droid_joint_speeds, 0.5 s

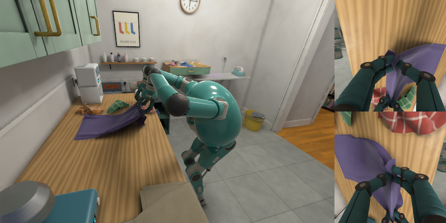R joints 126 56 -64 111 93 -100 -96, 494 -70 1017, 31 -1 -95, -95 0 -31, 0, tips 0 -4 143, 12 10 144, -12 10 145. L joints 128 57 -66 112 -85 99 85, 484 67 1018, 30 0 -96, 96 0 30, 2, tips 0 21 144, 12 2 145, -12 2 144. Torso joints 372. Base. Camera 570 896 1433, -24 -86 -44, -97 26 3

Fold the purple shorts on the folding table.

[-0.02, -0.01, -0.02, -0.06, -0.02, 0.01, -0.05, 1.00, 0.000, 0.000, 0.000, 0.000, 0.000, 0.000, 0.000, 0.000, 0.000, -0.02, -0.01, -0.02, -0.06, -0.02, -0.01, -0.05, 1.00, 0.000, 0.000, 0.000, 0.000, 0.000, 0.000, 0.000, 0.000, 0.000, 0.000, -0.166, 0.000, -0.001]
